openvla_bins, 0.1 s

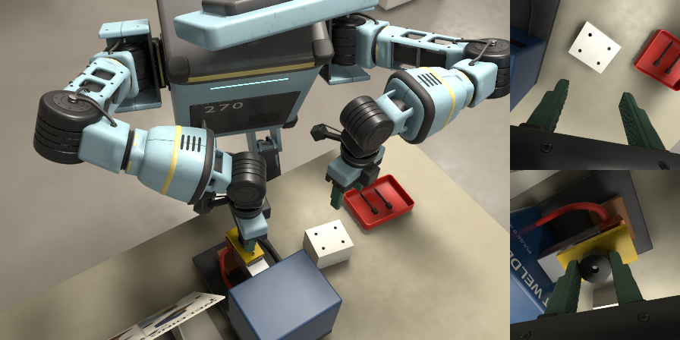R -19 142 1057, -2 61 79, -34 -75 57, 33. L 187 48 1034, -1 62 79, 74 -52 43, 58. Base. Camera 1091, 2 -62 -79

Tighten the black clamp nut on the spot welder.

128 128 128 128 128 128 111 128 128 128 128 128 128 134 128 128 128
